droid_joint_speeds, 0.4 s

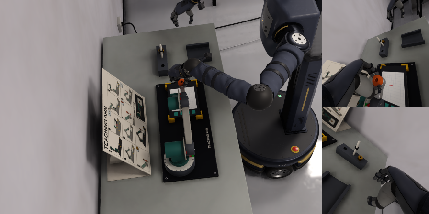R joints 79 67 -85 130 -130 73 -112, 476 -237 131, 0 1 -100, 100 1 0, 52, tips 15 13 124, 21 80 126, 4 80 125, -12 81 122, -28 82 109. L joints 111 56 -115 109 102 -43 -6, 522 176 174, 0 1 -100, -59 81 1, 25, tips 15 -26 124, 24 -67 125, 5 -67 125, -10 -41 58, -21 -40 52. Torso joints 679. Base. Camera 521 1337 1625, 6 -58 -81, -99 6 -12

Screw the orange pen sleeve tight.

[0.00, 0.00, 0.00, 0.00, 0.00, 0.00, 0.00, 0.46, 0.000, 0.000, 0.000, 0.000, 0.000, 0.000, 0.000, 0.000, 0.000, 0.000, 0.000, 0.000, 0.000, 0.000, 0.000, -0.62, -0.27, 0.75, -0.76, 0.89, -1.04, -2.18, 0.89, -0.003, 0.010, 0.005, 0.002, -0.007, 0.003, 0.003, -0.006, 0.002, -0.002, -0.002, -0.001, -0.001, -0.003, -0.004, -0.001, 0.000, 0.000, 0.000]
